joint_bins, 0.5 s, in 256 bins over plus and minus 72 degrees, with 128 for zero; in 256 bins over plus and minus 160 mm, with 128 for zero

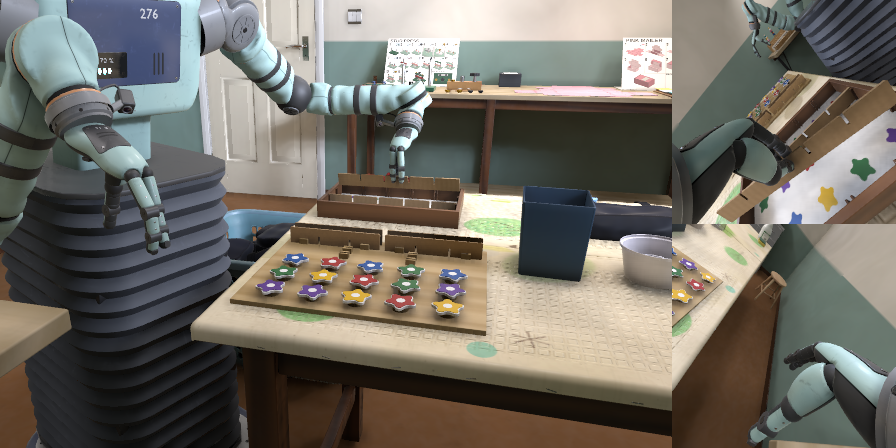R joints 24 15 -6 140 70 -151 83, 420 -196 170, 0 0 -100, 100 0 0, 81, tips 13 -10 103, 18 89 104, 3 89 105. L joints -13 51 33 87 138 -113 -52, 283 520 68, 5 -13 -99, -42 90 -13, 0, tips 10 -38 102, 18 -44 106, 0 -48 105. Torso joints 192. Base. Camera 936 -476 364, -61 73 -32, 77 64 0

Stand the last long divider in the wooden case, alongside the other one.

128 128 128 128 128 128 128 255 128 128 128 128 128 128 128 128 128 129 127 128 122 136 126 125 0 128 128 128 128 128 128 128 128 128 128 128 128 128
